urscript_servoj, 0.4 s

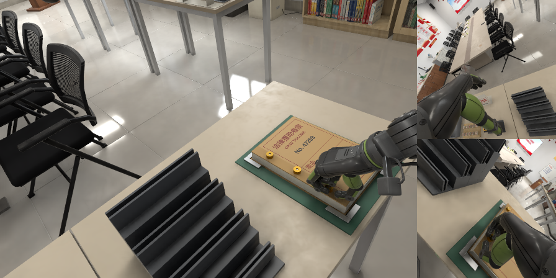R joints -17 68 -21 136 -163 59 -120, 323 -283 26, -1 1 -100, 100 2 -1, 3, tips 17 33 106, 19 57 105, 6 45 69, -10 42 61, -21 40 56. L joints 112 7 -53 69 61 -115 51, 515 30 540, 0 0 -100, -100 0 0, 96, tips 15 12 123, 21 -106 124, 4 -106 125, -13 -107 122, -28 -104 102. Torso joints 429. Camera 270 132 567, 49 -57 -66, -83 -53 -16
servoj([-0.2932, 1.1918, -0.3591, 2.3652, -2.8532, 1.0236, -2.0890]) # right
rq_move(247) # right
set_thumb([0.017, 0.033, 0.106]) # right
set_index([0.019, 0.057, 0.105]) # right
set_middle([0.006, 0.045, 0.069]) # right
set_ring([-0.010, 0.042, 0.061]) # right
set_little([-0.021, 0.040, 0.056]) # right
servoj([1.9485, 0.1231, -0.9281, 1.2088, 1.0622, -2.0087, 0.8817]) # left
rq_move(0) # left
set_thumb([0.015, 0.012, 0.123]) # left
set_index([0.021, -0.106, 0.124]) # left
set_middle([0.004, -0.106, 0.125]) # left
set_ring([-0.013, -0.107, 0.122]) # left
set_little([-0.028, -0.104, 0.102]) # left
set_torso([0.429])

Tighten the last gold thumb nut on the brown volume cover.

servoj([-0.2894, 1.1971, -0.3518, 2.3609, -2.8507, 1.0234, -2.0888]) # right
rq_move(198) # right
set_thumb([0.017, 0.023, 0.106]) # right
set_index([0.016, 0.074, 0.107]) # right
set_middle([0.006, 0.044, 0.074]) # right
set_ring([-0.010, 0.040, 0.066]) # right
set_little([-0.021, 0.039, 0.059]) # right
servoj([1.9477, 0.1240, -0.9284, 1.2080, 1.0619, -2.0073, 0.8802]) # left
